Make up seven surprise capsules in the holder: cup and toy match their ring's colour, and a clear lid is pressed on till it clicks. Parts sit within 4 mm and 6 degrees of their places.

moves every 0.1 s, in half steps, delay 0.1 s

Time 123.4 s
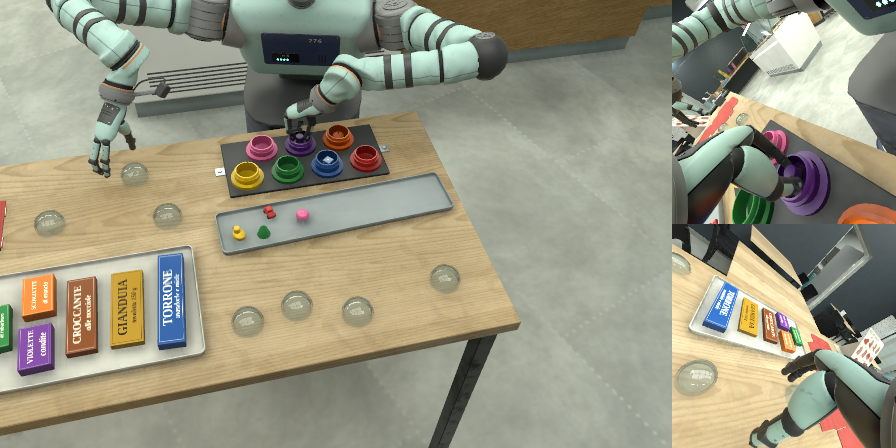C549 R403717481501600500455501411071t513497605i518581606m504581605e368677563 L491739525501600498600499497007t513475605i513448606m506463557e586683528

Lt500502500i500498500
Lt500503500i500498500
Lt500505500i500494500m500500501
Lt500506500i500494500m500501503
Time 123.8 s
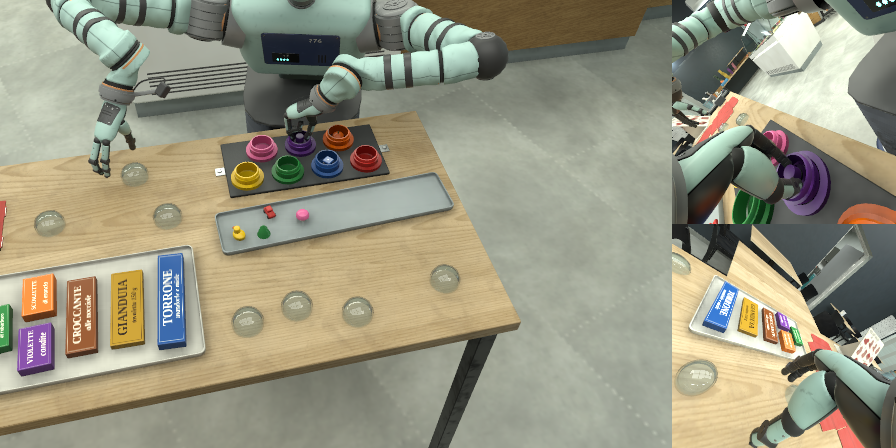C549 R403717481501600500455501411071t513497605i518581606m504581605e368677563 L491739525501600498600499497009t513476605i513446606m506463557e586683528

Lt500506500i500493500
Lt500507500i499493500m500501503
Li499492500
Lt500508501m500500502
Li499491501
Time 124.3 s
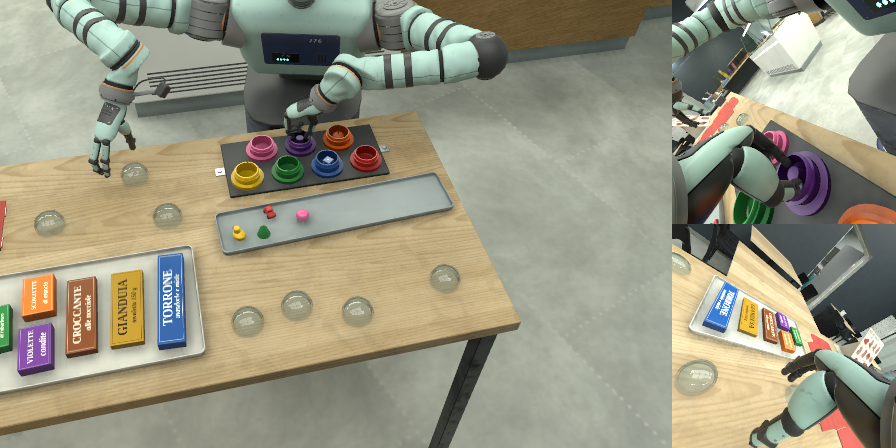C549 R403717481501600500455501411071t513497605i518581606m504581605e368677563 L491739525500600498600499497009t513477603i513445604m506464560e586683528

Lt500509501
Lt500503501i500495501m499499501
Lt500498500i500500501m499499499
L502496501m500500498
L502490501t500498500i500501500m500500497
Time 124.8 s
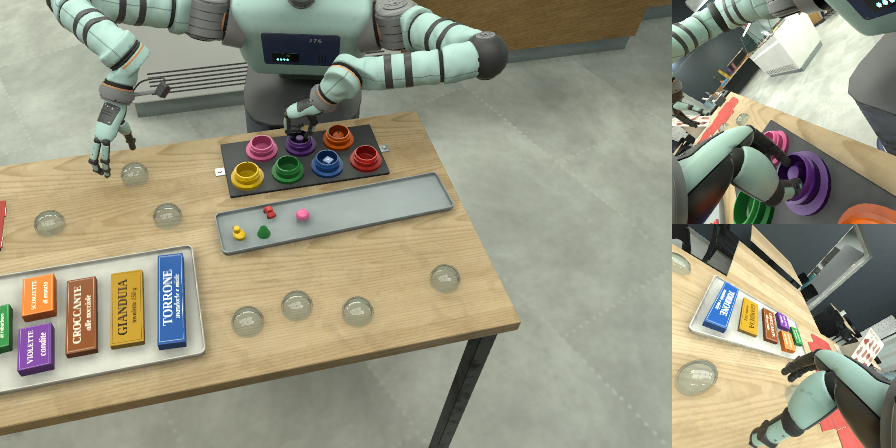C549 R403717481501600500455501411071t513497605i518581606m504581605e368677563 L491739525500600498600499497009t513476603i513445604m505464561e586683528

L501480503t500498500i500502500m500500497
L500474504t500498500
L501498503t499502501i499499501m500500504
Lt499500500i499500500m500500504
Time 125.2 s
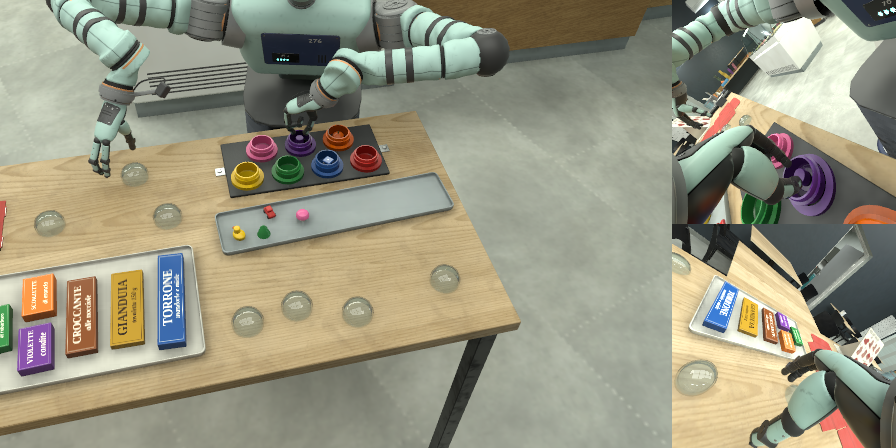C549 R403717481501600500455501411071t513497605i518581606m504581605e368677563 L491735525500600498600499497006t513474604i513446605m505464558e586681529

Lt500497499i500503499m500500501
Lt500496499m500500498
Lm500500497
Lt500499500
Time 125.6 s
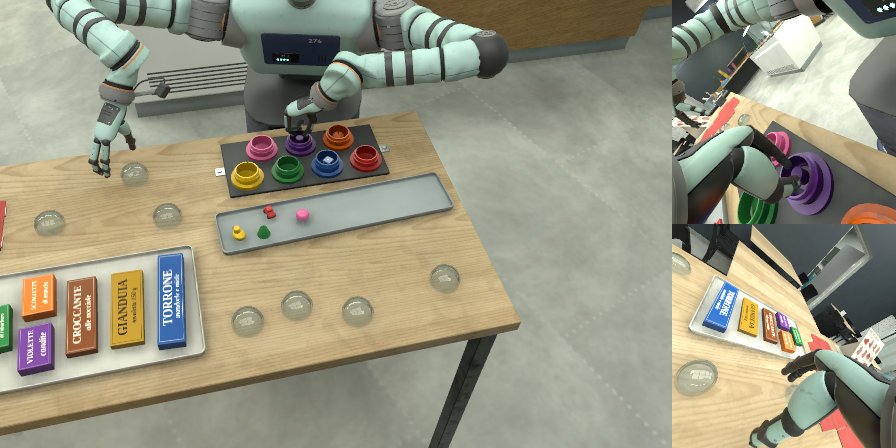C549 R403717481501600500455501411071t513497605i518581606m504581605e368677563 L491737525501600498600499497004t513472603i513448604m505464560e586682528

L501494503t500505501i500497501m500500502
L501490503m500499503
L501482503t500504501
L501472503m500500502
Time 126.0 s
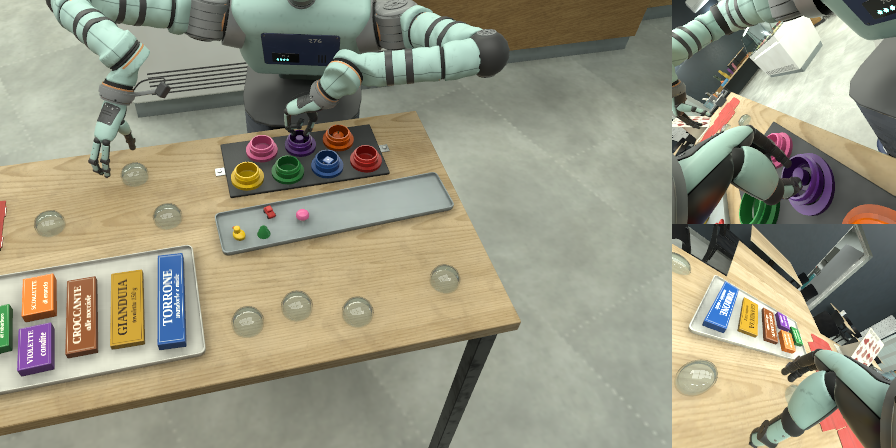C549 R403717481501600500455501411071t513497605i518581606m504581605e368677563 L491736525501600498600499497007t513475604i513446605m505464561e586682529

L501474503
L501480503i499500500m500500501
L501488503
hold
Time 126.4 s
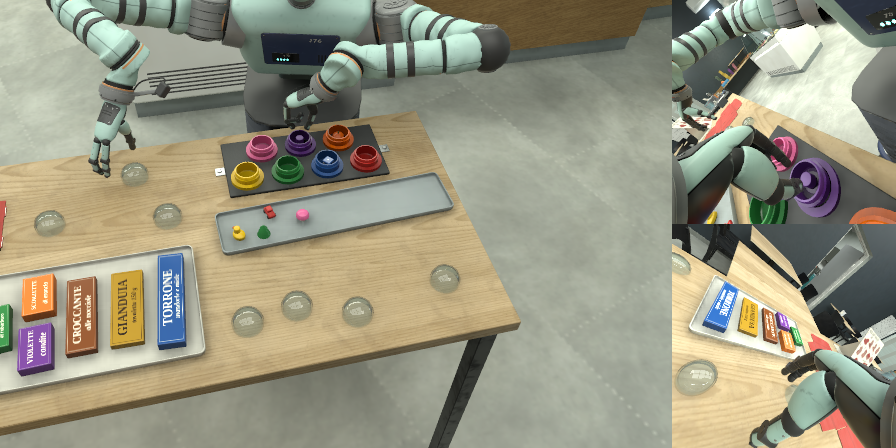C549 R403717481501600500455501411071t513497605i518581606m504581605e368677563 L491731526501600498600499497009t513476604i513445605m505464562e586679530

hold
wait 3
L502492496t500502500i500498500
L503486488t500507500i500493500
L504484471t500509500i500491500
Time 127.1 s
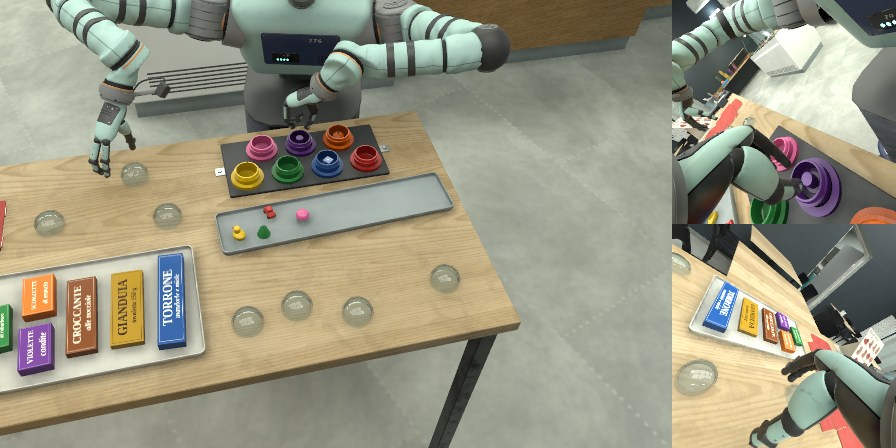C549 R403717481501600500455501411071t513497605i518581606m504581605e368677563 L491731525501600498600499497010t513477604i513445605m505463563e586679530

L503486453
L503490434t500504500
L503492417
L506494407e480522480
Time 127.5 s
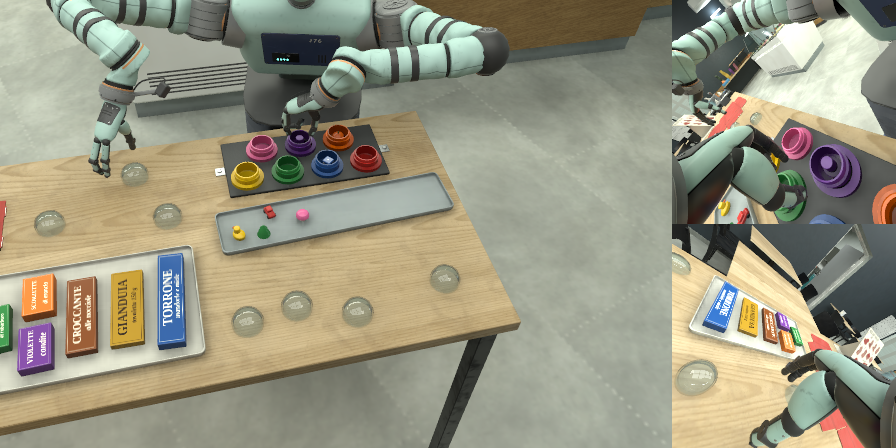C549 R403717481501600500455501411071t513497605i518581606m504581605e368677563 L492728514501600499600499496023t513485604i513436605m505463563e586681528

L506494405e474518480
L507496403e468520478
L507498403
L507504409
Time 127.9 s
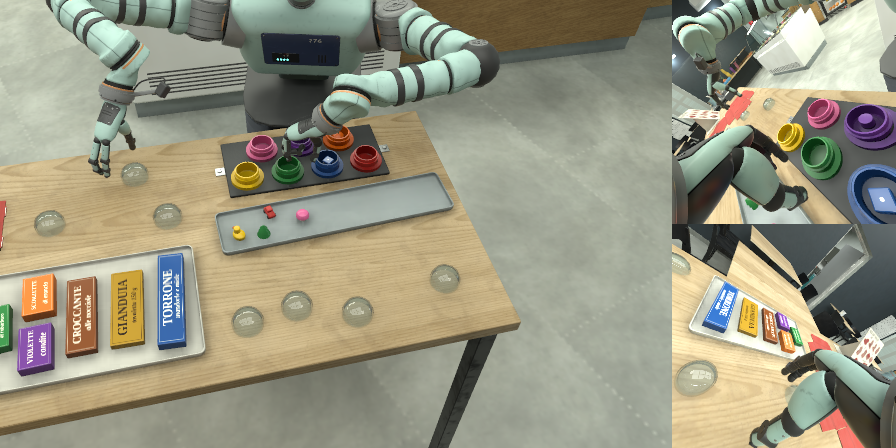C549 R403717481501600500455501411071t513497605i518581606m504581605e368677563 L493727493500600499600500496024t513486604i513436605m505463563e580685524

L505506417
L504510434
L504514451
L503514473
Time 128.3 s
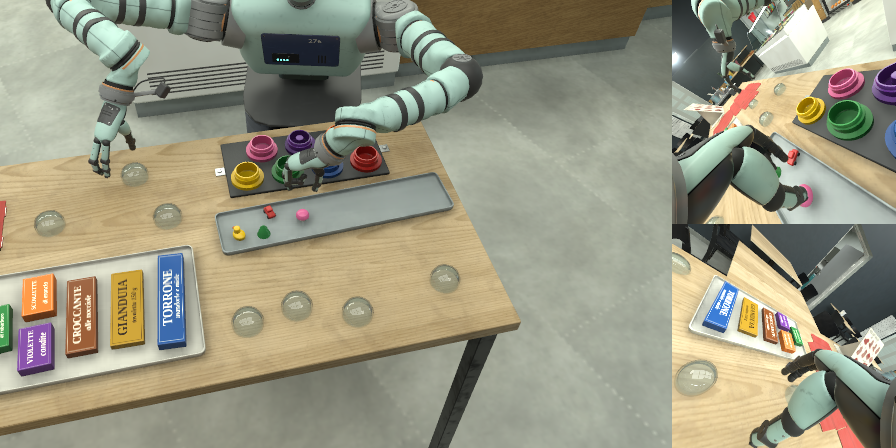C549 R403717481501600500455501411071t513497605i518581606m504581605e368677563 L494729476500600500600500496024t513486604i513436605m505463563e572691519

L502510490
L501504498
hold
hold
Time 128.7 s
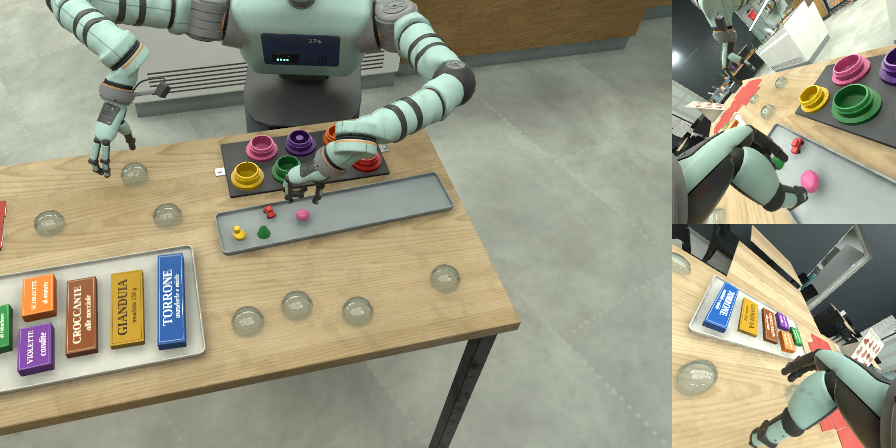C549 R403717481501600500455501411071t513497605i518581606m504581605e368677564 L494732470500600499600500497024t513486604i513436605m505463563e570693518

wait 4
L503496503
hold
hold
L503506503
L501516503
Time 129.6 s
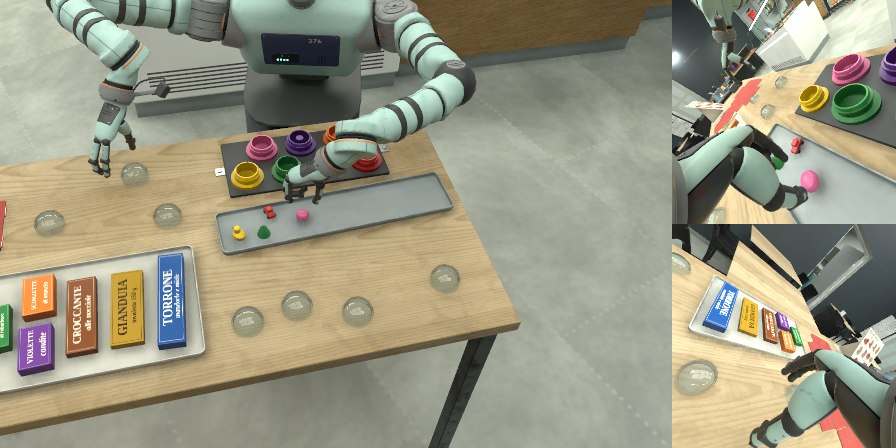C549 R403717481501600500455501411071t513497605i518581606m504581605e368677563 L494732470501600498600499497024t513486604i513436605m505463563e570693518

L502526501
L502532501e497516497
L503530503
L503522503
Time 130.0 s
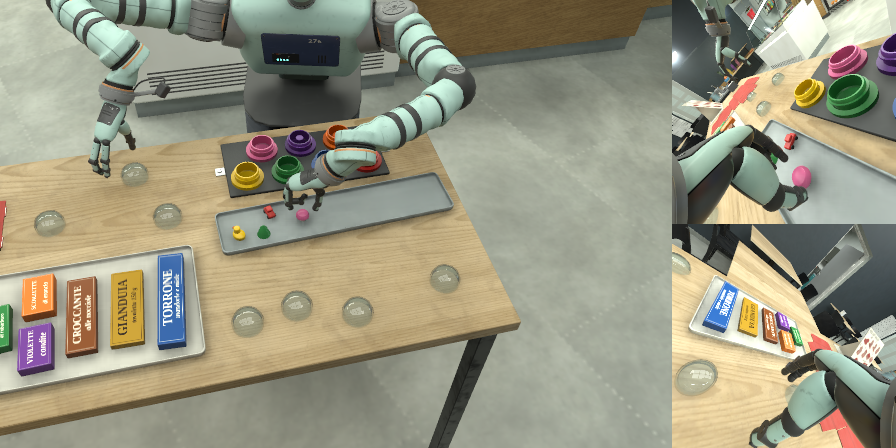C549 R403717481501600500455501411071t513497605i518581606m504581605e368677563 L494738470501600499600499497024t513486604i513436605m505463563e570696518

L501512503
L501506503
hold
hold
